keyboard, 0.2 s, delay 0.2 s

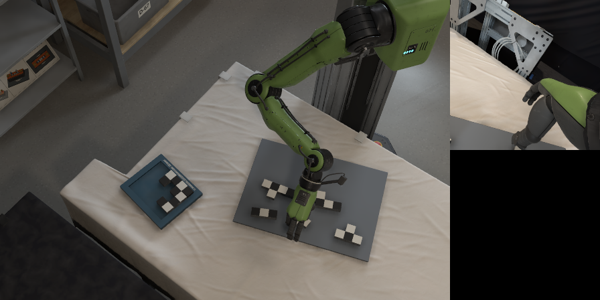R 203 1649 721, -2 98 -18, -51 -17 -84, 69, tips 15 5 124, 24 89 126, 7 89 126, -10 40 66. Base. Camera 1753, -1 86 52, 100 1 0

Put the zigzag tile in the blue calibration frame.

> d20 f7 w30 i1 q5 l1
